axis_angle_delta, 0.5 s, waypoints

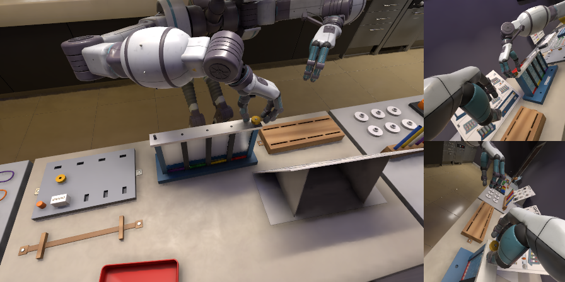R 752 -126 197, 2 2 -100, 25 97 3, 40, tips 21 28 153, 30 88 154, 6 88 154. L 681 124 243, 32 -32 -89, -62 64 -45, 31, tips 21 -32 153, 30 -83 155, 6 -84 155. Camera 1136 -459 669, -57 27 -78, 40 91 2

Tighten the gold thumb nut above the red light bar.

right position: 0.1 -0.2 0.1; rotation: 0.00 0.02 1.00 45.2; thumb: 0.0 0.0 0.0; index: 0.0 0.1 0.0; middle: 0.0 0.0 0.0
left position: 0.1 0.0 0.1; rotation: -0.82 -0.34 -0.46 0.1; thumb: 0.0 0.0 0.0; index: 0.0 0.0 0.0; middle: 0.0 0.0 0.0
